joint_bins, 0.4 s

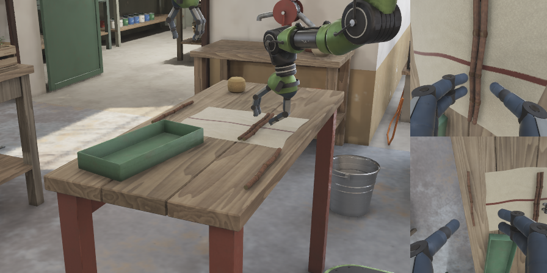R joints -16 36 65 -11 -63 -162, 726 -56 265, 0 0 -100, -100 0 0, 60, tips 0 -39 146, 12 38 147, -12 38 147. L joints -34 -2 84 7 -92 34, 419 16 47, 45 -1 -89, -89 0 -45, 34, tips 0 26 145, 12 -25 146, -12 -25 146. Torso joints 799. Base. Camera -87 1468 511, 41 -85 -33, -90 -44 -1

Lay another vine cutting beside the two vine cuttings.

128 128 128 128 128 128 122 128 128 128 128 128 128 128 128 128 163 104 158 127 107 98 70 128 128 128 128 128 128 128 128 128 128 128 128 128
